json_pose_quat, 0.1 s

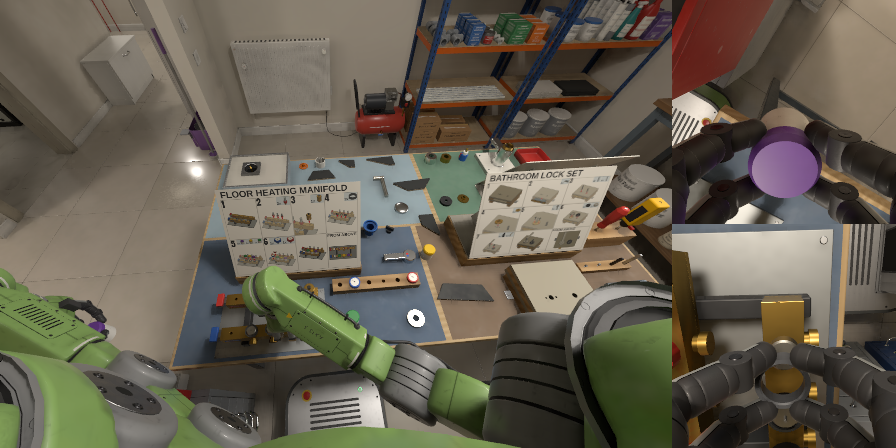R 294 108 124, 0 0 -100, -100 1 0, 7, tips 20 -11 145, 18 12 145, -18 11 145, -18 -12 145. L 300 558 208, 0 0 -100, 86 51 0, 21, tips 18 19 145, 18 -18 145, -18 -17 145, -18 18 145. Base. Head -6 54. Camera 104 -4 844, 58 -6 -81, -10 -100 0
{"right": {"position": [0.294, 0.108, 0.124], "rotation": [0.001, -0.702, 0.712, -0.001], "gripper": 0.007, "thumb": [0.020, -0.011, 0.145], "index": [0.018, 0.012, 0.145], "middle": [-0.018, 0.011, 0.145], "ring": [-0.018, -0.012, 0.145]}, "left": {"position": [0.300, 0.558, 0.208], "rotation": [0.001, -0.493, -0.870, 0.002], "gripper": 0.021, "thumb": [0.018, 0.019, 0.145], "index": [0.018, -0.018, 0.145], "middle": [-0.018, -0.017, 0.145], "ring": [-0.018, 0.018, 0.145]}, "base": [0.000, 0.000, 0.000], "head": [-0.100, 0.950]}

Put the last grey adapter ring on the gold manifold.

{"right": {"position": [0.295, 0.105, 0.105], "rotation": [0.002, -0.703, 0.711, -0.001], "gripper": 0.000, "thumb": [0.019, -0.006, 0.143], "index": [0.018, 0.003, 0.141], "middle": [-0.018, 0.003, 0.141], "ring": [-0.018, -0.003, 0.141]}, "left": {"rotation": [0.000, -0.493, -0.870, 0.001], "gripper": 0.007, "thumb": [0.016, 0.001, 0.137], "index": [0.027, 0.007, 0.133], "middle": [-0.009, 0.006, 0.134], "ring": [-0.009, -0.006, 0.134]}}
